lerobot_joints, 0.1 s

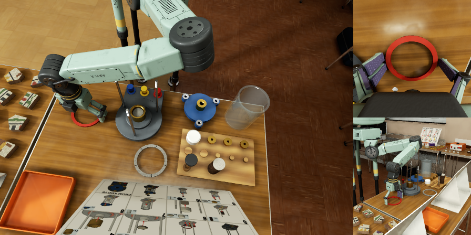R joints -35 105 102 126 85 72 99, 576 -172 763, 0 0 -100, -14 -99 0, 120. Torso joints 615. Base. Camera 883 134 1457, -43 4 -90, -8 99 8
{"j1.pos": -34.6, "j2.pos": 104.5, "j3.pos": 101.9, "j4.pos": 125.7, "j5.pos": 84.6, "j6.pos": 72.1, "j7.pos": 99.1, "grip.pos": 100, "t1.pos": 614.6, "forward.pos": 0.0, "left.pos": 0.0, "turn_left.pos": 0.0}

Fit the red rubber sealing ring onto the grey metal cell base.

{"j1.pos": -34.7, "j2.pos": 104.5, "j3.pos": 101.9, "j4.pos": 125.6, "j5.pos": 84.6, "j6.pos": 72.2, "j7.pos": 99.2, "grip.pos": 91, "t1.pos": 614.6, "forward.pos": -0.1, "left.pos": 0.0, "turn_left.pos": 0.0}
